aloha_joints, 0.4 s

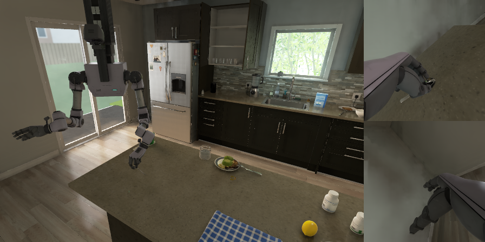R joints 5 8 118 113 86 -41, 498 -435 323, 78 -59 -20, -60 -80 -1, 96, tips 15 -12 123, 26 105 124, 5 106 126, -16 106 122, -40 102 103. L joints 4 8 95 40 -64 -47, 504 226 69, 14 -10 -98, -73 66 -17, 15, tips 15 -30 124, 22 -61 125, 5 -60 125, -12 -42 59, -27 -39 54. Torso joints 683. Base. Camera 1653 433 852, -92 9 -37, 10 100 0
[0.071, 0.138, 1.655, 0.699, -1.110, -0.825, 0.16, 0.015, -0.030, 0.124, 0.022, -0.061, 0.125, 0.005, -0.060, 0.125, -0.012, -0.042, 0.059, -0.027, -0.039, 0.054, 0.087, 0.139, 2.063, 1.977, 1.504, -0.718, 1.00, 0.015, -0.012, 0.123, 0.026, 0.105, 0.124, 0.005, 0.106, 0.126, -0.016, 0.106, 0.122, -0.040, 0.102, 0.103, 0.683, 0.000, 0.000, 0.000]

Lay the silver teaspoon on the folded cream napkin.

[0.070, 0.135, 1.655, 0.697, -1.110, -0.826, 0.00, 0.015, -0.035, 0.123, 0.022, -0.060, 0.125, 0.005, -0.058, 0.124, -0.012, -0.042, 0.058, -0.028, -0.039, 0.054, 0.086, 0.144, 2.064, 1.981, 1.505, -0.718, 1.00, 0.015, -0.012, 0.123, 0.026, 0.106, 0.125, 0.005, 0.106, 0.125, -0.016, 0.106, 0.122, -0.039, 0.102, 0.103, 0.683, -0.028, -0.068, 0.110]
